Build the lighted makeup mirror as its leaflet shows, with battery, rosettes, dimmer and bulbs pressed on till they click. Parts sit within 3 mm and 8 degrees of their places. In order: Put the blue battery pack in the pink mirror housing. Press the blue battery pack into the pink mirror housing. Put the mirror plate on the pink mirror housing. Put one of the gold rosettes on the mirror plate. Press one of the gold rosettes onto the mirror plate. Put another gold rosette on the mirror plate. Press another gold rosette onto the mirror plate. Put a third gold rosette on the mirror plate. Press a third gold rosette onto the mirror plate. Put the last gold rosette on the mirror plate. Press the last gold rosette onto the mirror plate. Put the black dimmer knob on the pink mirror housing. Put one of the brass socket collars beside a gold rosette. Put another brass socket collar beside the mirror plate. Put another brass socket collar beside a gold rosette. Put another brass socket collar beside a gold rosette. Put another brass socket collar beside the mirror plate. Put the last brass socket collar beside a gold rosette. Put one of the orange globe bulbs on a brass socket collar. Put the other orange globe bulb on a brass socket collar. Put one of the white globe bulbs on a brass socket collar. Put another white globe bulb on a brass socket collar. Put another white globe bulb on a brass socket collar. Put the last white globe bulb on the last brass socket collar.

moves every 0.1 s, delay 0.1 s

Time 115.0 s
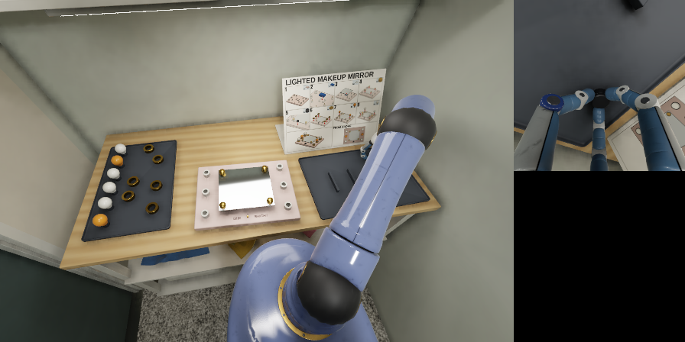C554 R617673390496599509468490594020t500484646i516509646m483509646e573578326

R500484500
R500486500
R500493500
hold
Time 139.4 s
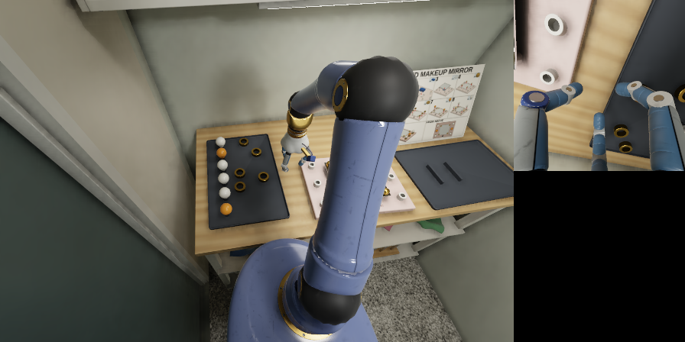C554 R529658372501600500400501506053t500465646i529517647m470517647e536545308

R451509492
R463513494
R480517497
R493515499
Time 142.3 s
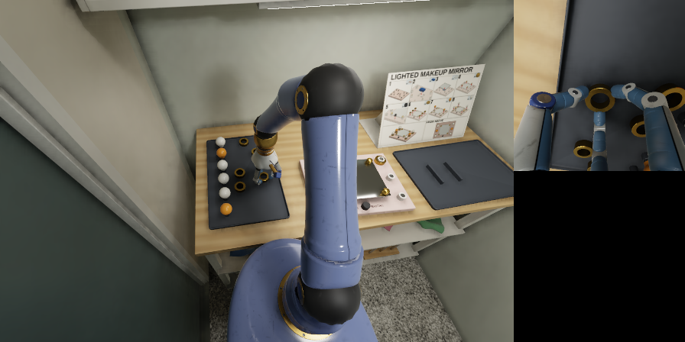C554 R507675369500600500400500506035t500475646i523513646m478513646e526552317

R500485500
R500484500
R500489500
hold
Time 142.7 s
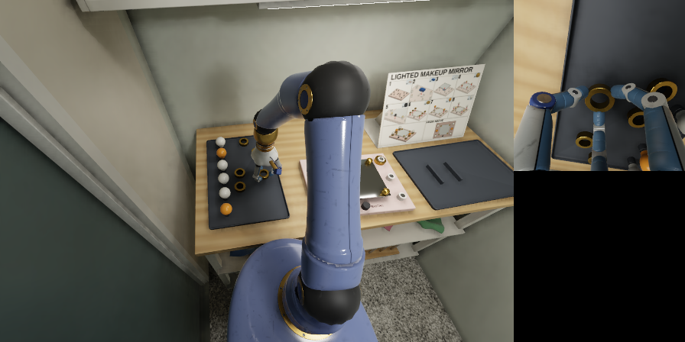C554 R507669369500600500400500506035t500475646i523513646m478512646e527550314

hold
hold
R509495500
R519490499
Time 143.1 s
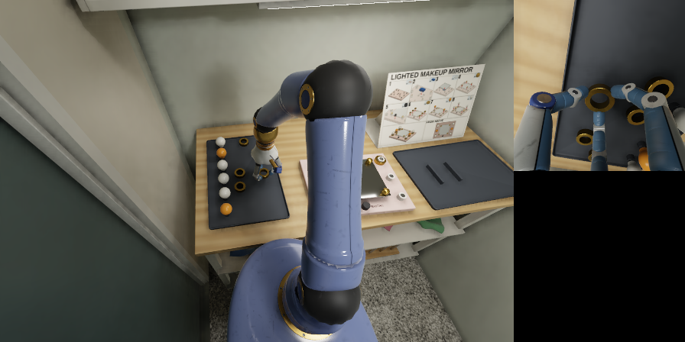C554 R507668369500600500400500506035t500475646i523513646m478512646e527549313

R532484499
R541480499
R548477498
R551477498
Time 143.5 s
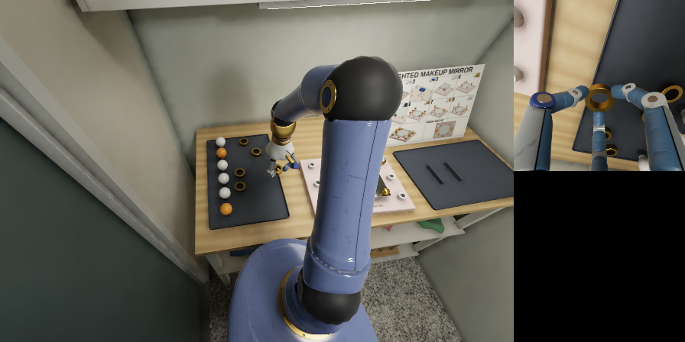C554 R522661368500600500400500506035t500475646i523513646m478512646e533546308

R553480499
R554484499
R555489498
R556492498
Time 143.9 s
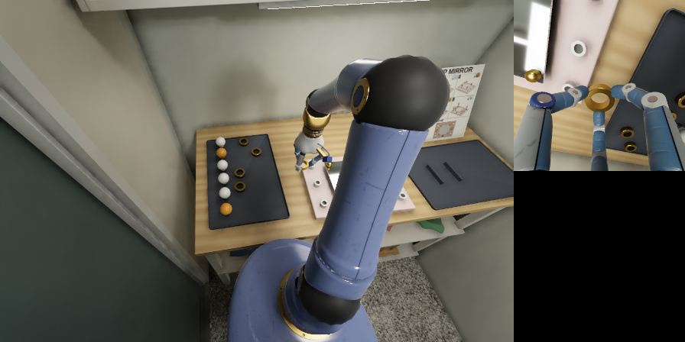C554 R545653367500600500400500506035t500475646i523513646m478512646e541542302

R556496499
R557499498
R557500498
R556500498
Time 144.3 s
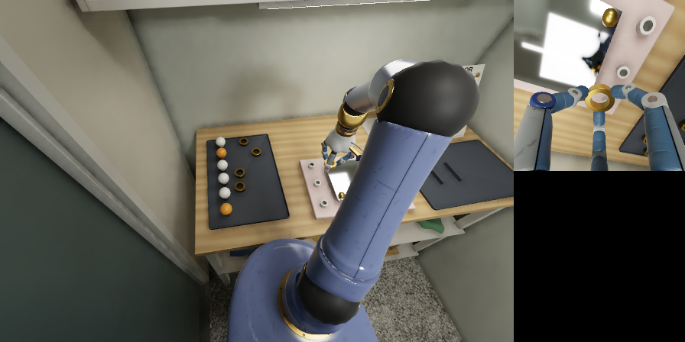C554 R569652366500600499400500506035t500475646i523513646m478512646e549543301

R556501498e519509507
R557501499
R556503499
R556505498
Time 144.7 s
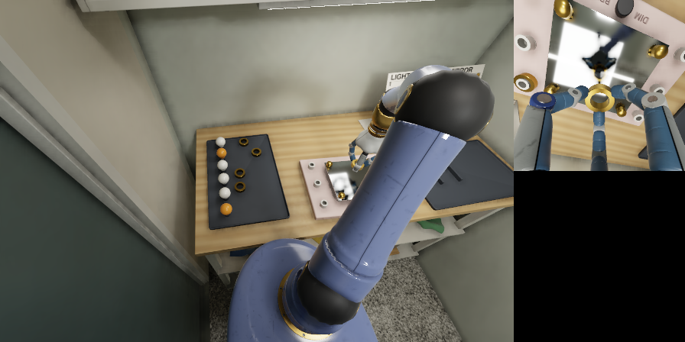C554 R593652365500600499400500506035t500475646i523513646m478512646e558547304

R556506498
R556508498
R553512499
R547515499
